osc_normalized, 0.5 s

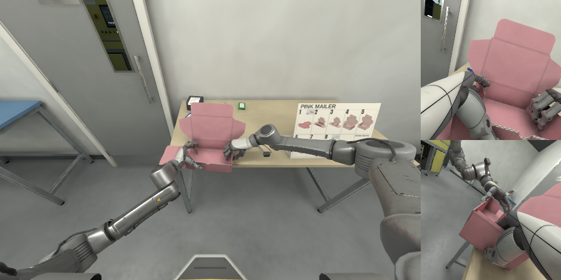R 600 -114 31, 2 23 -97, 9 97 24, 12, tips 17 41 132, 25 70 135, 6 69 136, -11 70 131. L 597 57 60, 33 -76 -55, -94 -29 -17, 104, tips 8 18 128, 26 -120 130, 15 -126 128, -14 -123 127. Base. Head 0 45. Camera 134 -2 637, 71 0 -71, 0 -100 0

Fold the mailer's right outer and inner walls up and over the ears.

[-0.005, -0.008, 0.008, 0.168, -0.006, -0.010, 1.00, -0.004, 0.008, -0.004, -0.005, -0.019, -0.011, -0.003, -0.006, -0.004, 0.000, -0.024, -0.006, 0.000, 0.000, 0.000, 0.000, 0.000, 0.000, -1.00, 0.000, 0.000, 0.000, 0.000, 0.000, 0.000, 0.000, 0.000, 0.000, 0.000, 0.000, 0.000, 0.000, 0.000, 0.000, 0.000, 0.000]
